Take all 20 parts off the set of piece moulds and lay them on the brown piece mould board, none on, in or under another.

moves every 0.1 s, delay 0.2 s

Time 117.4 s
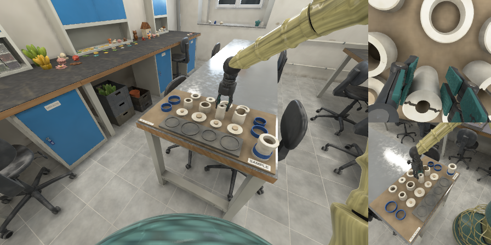C542 R557616413500600499588500453048e595490321

R504497509
R505499511
R504501508
R502502504501500500500
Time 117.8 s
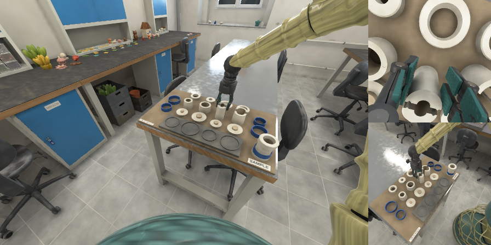C542 R559615417500600499589500453048e595491322

R500502501
hold
hold
R500500500500500500514
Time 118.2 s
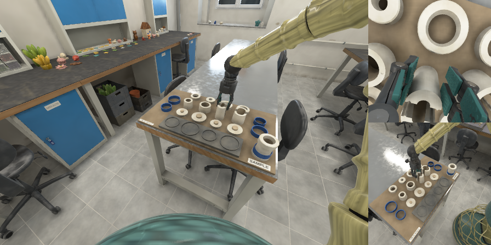C542 R560616418500600500589500453048e595492323

hold
hold
hold
R499497499
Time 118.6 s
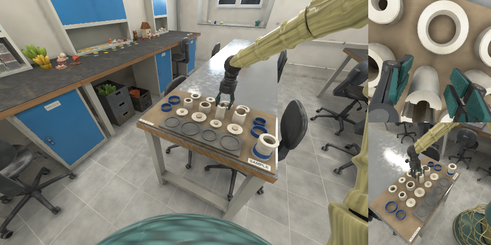C542 R560616418500600500589500453062e595492323

R499487499
R500474500e505492490
R500464500
R498462500
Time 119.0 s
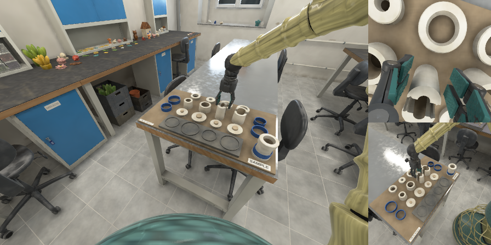C542 R560608418500600500589500453062e596490320

R491467505
R484476510500500500529
R474491516
R466503522e476512522
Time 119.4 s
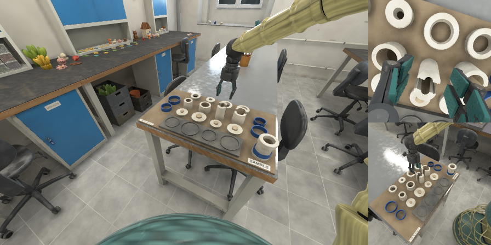C542 R556596420500600500589500454065e593486317

R462517524e475519528
R465528522
R475535516
R484537510
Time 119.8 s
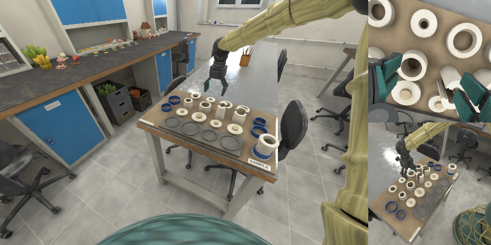C542 R540604430500600499588499453091e582493328

R493531505
R498521502
R499510500
hold
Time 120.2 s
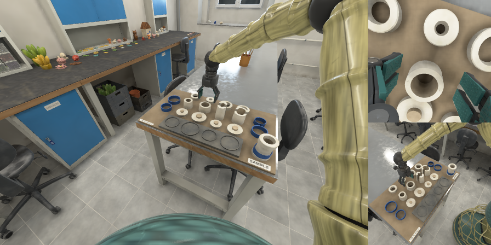C542 R537615433500600500588500453091e577499335

hold
hold
R500509499
R500519499e502509506
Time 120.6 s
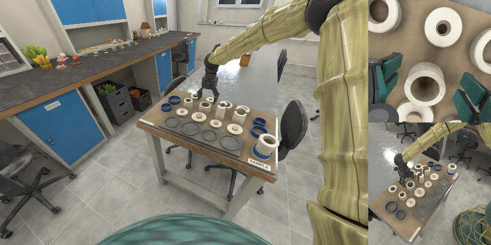C542 R537616433500600500588500453091e577500335

R500523500
R500520501
R499514499
R499509499
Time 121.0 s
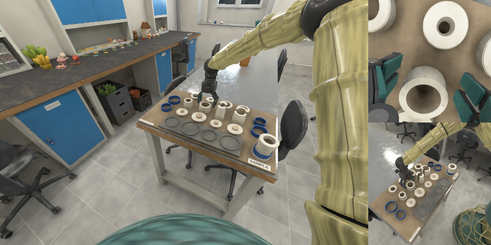C542 R537625432500600500589500453091e577504338

hold
hold
R500500500500500500476
R500500500
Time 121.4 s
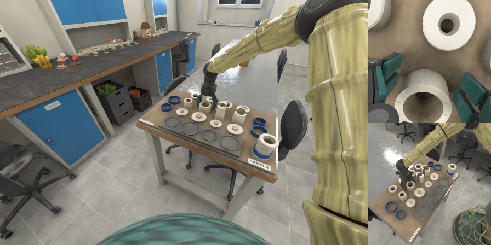C542 R536627432500600500589500453091e577505338

hold
hold
hold
hold
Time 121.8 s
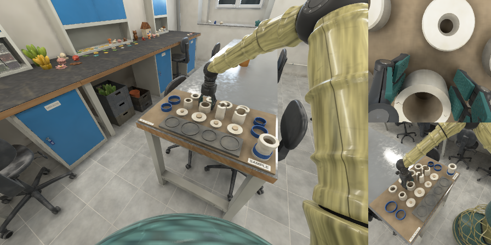C542 R537627433500600500589500453073e577505339

R500500500500500500491
hold
hold
R501498502
R503496505
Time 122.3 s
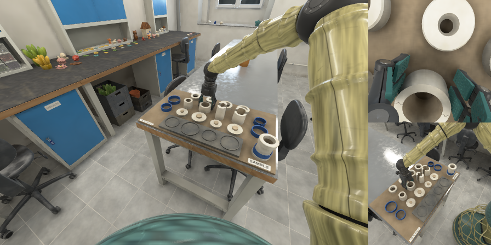C542 R537627433500600500589500454073e577505339

R505497509
R506499511
R504501509
R502503505
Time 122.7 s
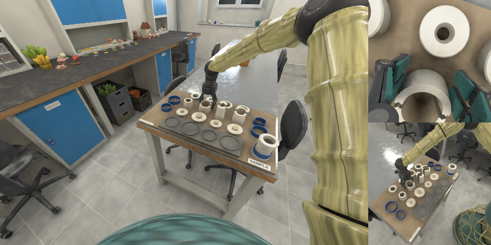C542 R539627437500600500589500453073e577507340

hold
hold
R499500499500500500514
hold
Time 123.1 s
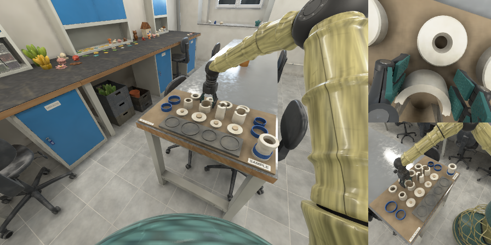C542 R539627437500600500589500453073e577508341

R500500500
hold
R500498500
R500486499
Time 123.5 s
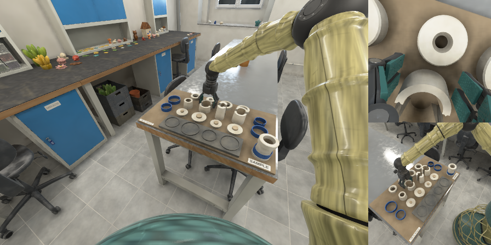C542 R539627437500600500589500454087e577508341

R499473499e503489492
R499465500e504487490
R498466500e501487491
R490475501e494491495
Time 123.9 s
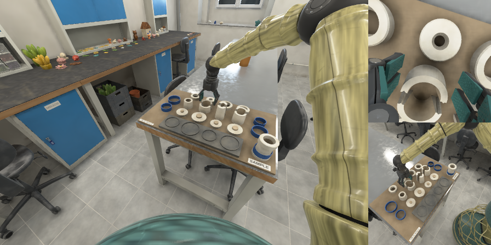C542 R539618437500600500589500453087e578504338

R479485503500500500488e487497501
R465494506e477503506
R454498507e469507510
R451502507e467509511
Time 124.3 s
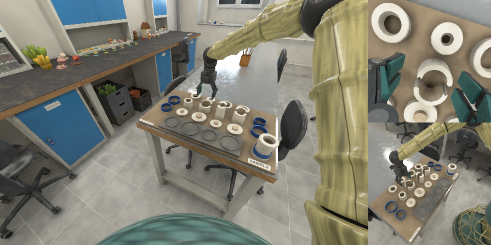C542 R530610439500600500588500453074e573502337

R456504507e469510510
R468507504500500500500e478510508
R480508502
R491504502
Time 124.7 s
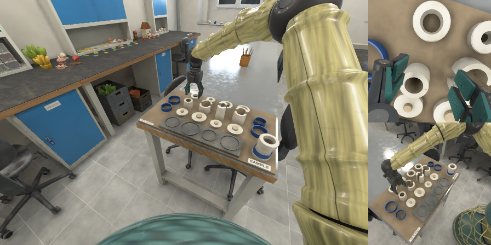C542 R512612441500600500588500453075e560506341

R497501500
hold
hold
R501510500
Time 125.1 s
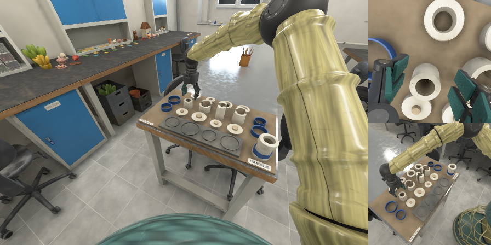C542 R509613442500600500588500453075e558507342

R501520500
R500523500
R499520501
R499515500
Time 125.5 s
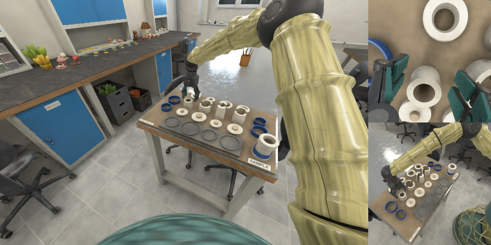C542 R510620442500600500588500453075e558510344

R500510499
R500505499
hold
hold
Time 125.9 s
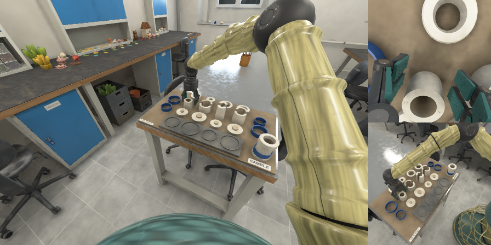C542 R510625442500600500588500453075e557512345

R500499500500500500476
hold
R500500500
hold
hold
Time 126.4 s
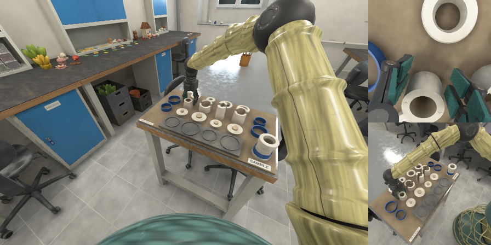C542 R510625442500600500588500453056e557512345

R500500500500500500491
hold
hold
R501498502
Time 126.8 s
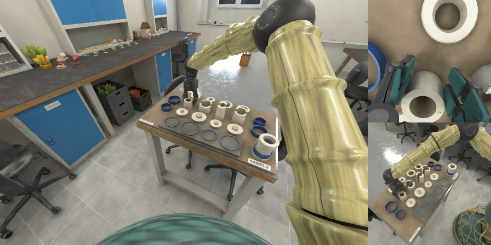C542 R510625442500600500588500453056e557512345

R502497505
R505497509
R506499512
R505501510
R502503504
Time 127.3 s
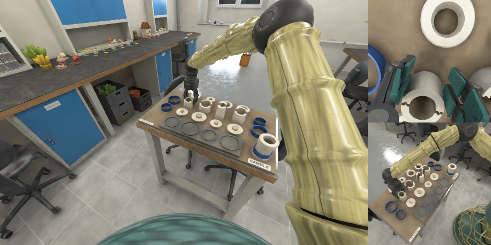C542 R511624445500600500588500453056e558514346

R500502501
hold
hold
R500500500500500500514
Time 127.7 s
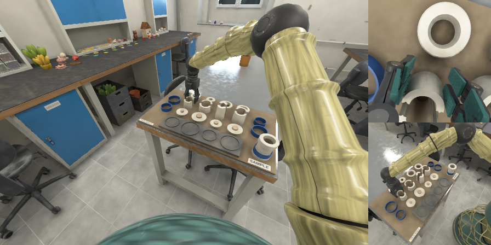C542 R512625447500600500588500453056e558515347

hold
hold
hold
R500497499
